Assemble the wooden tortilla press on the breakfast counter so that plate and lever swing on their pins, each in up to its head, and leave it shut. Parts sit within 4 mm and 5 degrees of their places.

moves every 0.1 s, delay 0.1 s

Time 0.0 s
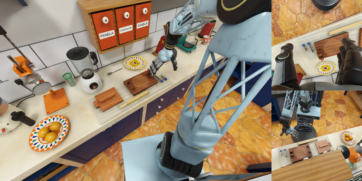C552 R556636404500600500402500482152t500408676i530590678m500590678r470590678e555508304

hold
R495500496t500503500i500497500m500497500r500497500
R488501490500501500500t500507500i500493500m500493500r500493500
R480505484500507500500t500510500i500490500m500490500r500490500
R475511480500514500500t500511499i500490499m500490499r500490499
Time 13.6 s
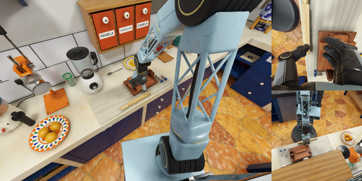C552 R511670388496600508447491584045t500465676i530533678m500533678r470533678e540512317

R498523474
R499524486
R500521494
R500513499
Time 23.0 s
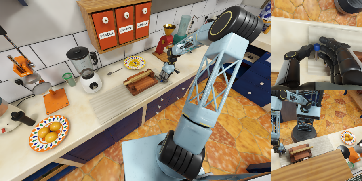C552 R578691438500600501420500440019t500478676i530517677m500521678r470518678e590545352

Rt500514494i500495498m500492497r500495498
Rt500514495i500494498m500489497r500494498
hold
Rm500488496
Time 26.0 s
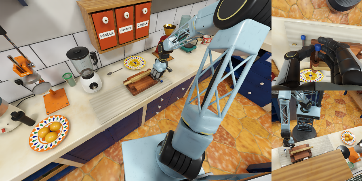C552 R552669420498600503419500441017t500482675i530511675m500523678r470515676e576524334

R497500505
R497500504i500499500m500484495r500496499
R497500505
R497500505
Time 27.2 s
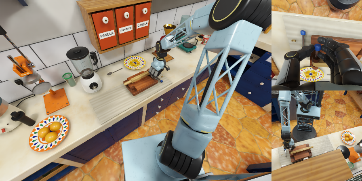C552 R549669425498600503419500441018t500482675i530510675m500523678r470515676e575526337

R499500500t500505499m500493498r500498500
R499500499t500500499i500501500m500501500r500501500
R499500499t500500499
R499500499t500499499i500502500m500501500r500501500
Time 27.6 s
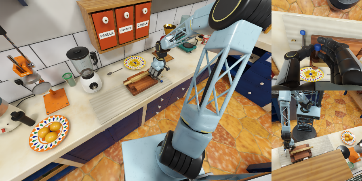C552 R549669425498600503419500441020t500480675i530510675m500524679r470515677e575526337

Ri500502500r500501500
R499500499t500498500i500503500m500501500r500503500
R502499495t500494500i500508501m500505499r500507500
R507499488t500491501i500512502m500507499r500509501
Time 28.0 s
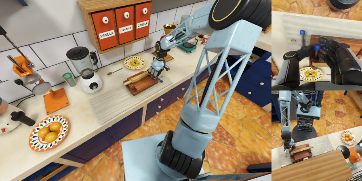C552 R549669424498600503419500441023t500479675i530513675m500525679r470517677e575526337

R513500481i500512502m500504499r500508501
R517500476t500496501m500501500
R520501480499501500500i500505501m500497500r500503501
R521502488498502499500t500499500
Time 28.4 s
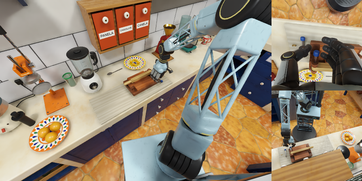C552 R554669416498600503419500441035t500471676i530525677m500530678r470525677e576523332

R518503501498503499500
R514503509498504498500
R507502511
R499501511499501499500
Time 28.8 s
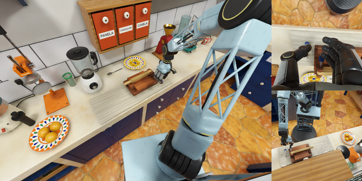C552 R561670417500600501416500445033t500471676i530526678m500527678r470527678e578524331

R494499510
R492499511
R492499511
R493499511
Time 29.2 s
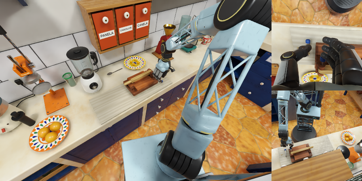C552 R559670421500600500416500445033t500471676i530526678m500527678r470527678e578526335

R494499509
R495499507
R496499505
R497500504
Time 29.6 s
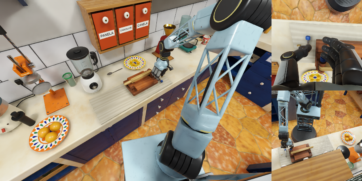C552 R557670425500600500416500445033t500471676i530526678m500527678r470527678e577527337

R498500503
hold
hold
R503493497
R507489495r500501500
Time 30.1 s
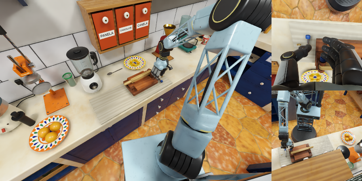C552 R556670426500600500416500445033t500471676i530526678m500527678r470527678e576528338

R515495499500502500500
R520508507
R522520514499503500500
R519524515
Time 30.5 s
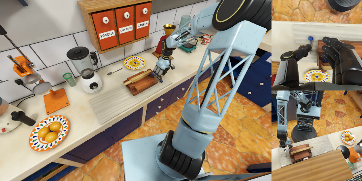C552 R561669426500600500415500447033t500471676i530526678m500527678r470527678e578527337

R512526510500502500500
R506526506
R502523502
R501518500
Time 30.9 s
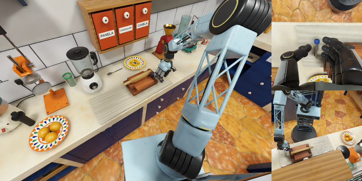C552 R567679430500600499414499449033t500471676i530526678m500527678r470527678e582534344

R501510500
hold
hold
hold
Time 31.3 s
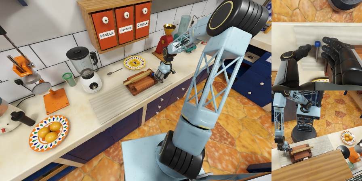C552 R567684430500600500414500449033t500471676i530526678m500527678r470527678e582536347

R503507502
R506513504501501500500
R507515505
R505511504
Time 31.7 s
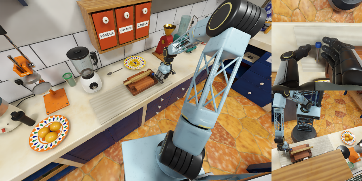C552 R569687431500600500414500449033t500471676i530526678m500527678r470528678e583538348

R504509502
R503508503
hold
hold
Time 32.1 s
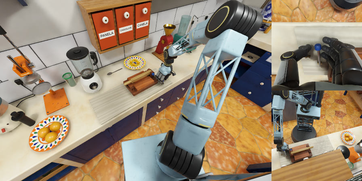C552 R570691432500600500414500450033t500471676i530526678m500527678r470528678e584541351

hold
R500500500
R500500500500499500500t500501500i500499500m500499500r500498500
R500500500500494500500t500505500i500495500m500495500r500494500
R500501500500488500500t500508500i500492500m500492500r500491500
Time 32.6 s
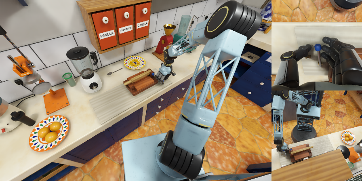C552 R570691433500600501414500449032t500471676i530526678m500527678r470527678e584541351

R500501500500485500500t500511500i500489500m500489500r500489500
R500501500500486500500t500503499i500499499m500498499r500498499
R500501500500491500500t500510496i500497498m500495498r500496498
Rt500516493i500495497m500491496r500494497
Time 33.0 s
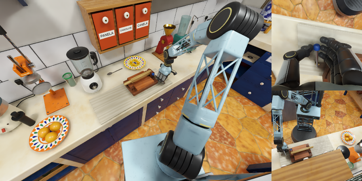C552 R570691433500600501424500434020t500478676i530518678m500521679r470518678e587542351

Rt500518492i500492497m500489496r500492497
Ri500493498m500486495r500492497
Rt500515494
Rm500484495
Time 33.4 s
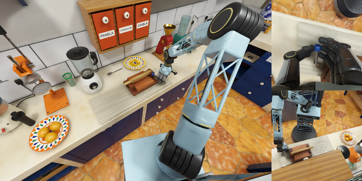C552 R571691433500600500427500432017t500482674i530512674m500522678r470516676e588542351

Ri500499500
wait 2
R498500499
R497497498
R498488497
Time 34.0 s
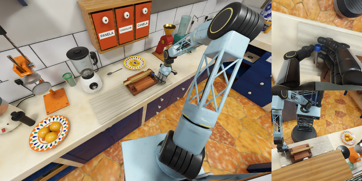C552 R570691432500600500427500432017t500482674i530510674m500523678r470515676e587542351

R498477498
R497466496i500499500m500482494r500493498
R494459494e497480478
R488455487
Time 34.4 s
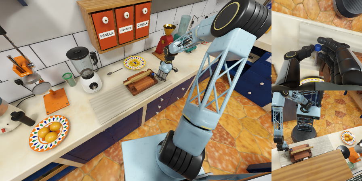C552 R569681431500600501426500432017t500482674i530510674m500523678r470515676e586537346

R482455480499501500500
R473461472
R467470466499502500500
R463481462500502500500
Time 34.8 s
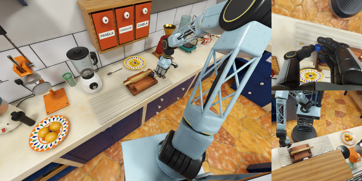C552 R559662420500600501425501434017t500482674i530509674m500523678r470515676e579523330

R461490460500502500500
R460497458499502501500
R461501458499503501500
R461505458
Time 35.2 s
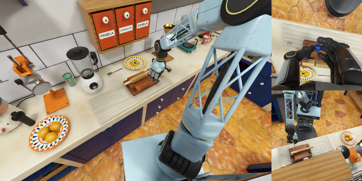C552 R544660406500600501423501436017t500482674i530509674m500523678r470515676e571517322

R460509459499502500500
R461511459499502500500
R462513460499502501500
R465517463500502501500
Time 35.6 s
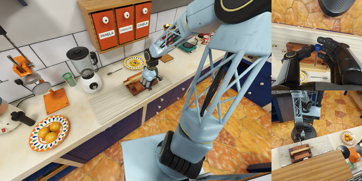C552 R526665387501600501421501438017t500482674i530509674m500523678r470515676e560511315

R468521468
R476526478499501501500t500513495m500481493r500492497
R485529487
R492528495
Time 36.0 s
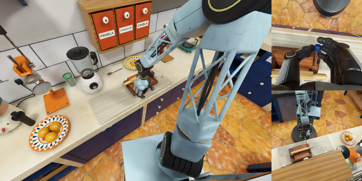C552 R516675377500600500420500440017t500482674i530509674m500523678r470514676e555513320

R496523498
R498513500
hold
hold
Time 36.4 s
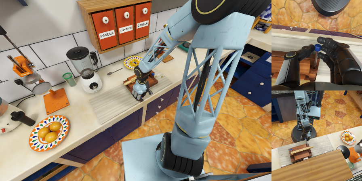C552 R514681377500600500420500440017t500482674i530509674m500523678r470514676e554516326

hold
R501499500501500500500
R502499501503501501500
R502499501504501502500
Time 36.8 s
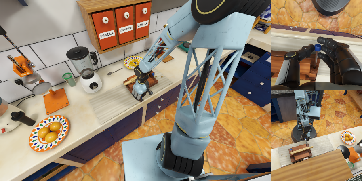C552 R515681377500600501420500440017t500482674i530509674m500523678r470514676e554516325

R500499503503500502500
R499500504
R497500505
R497500504
